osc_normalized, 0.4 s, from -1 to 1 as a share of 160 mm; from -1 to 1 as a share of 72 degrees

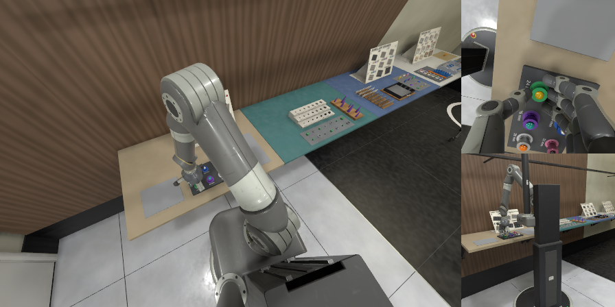R 416 222 43, 0 0 -100, 92 39 0, 26, tips 0 -23 175, 30 17 177, 0 26 178, -30 19 177. Base. Camera 9 137 871, 55 -16 -82, -28 -96 0

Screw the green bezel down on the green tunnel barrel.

[0.005, 0.012, -0.003, 0.001, 0.000, -0.713, 0.85, 0.000, -0.021, 0.002, 0.000, 0.020, 0.004, 0.000, 0.008, -0.004, 0.000, 0.008, -0.001, 0.000, 0.000, 0.000]
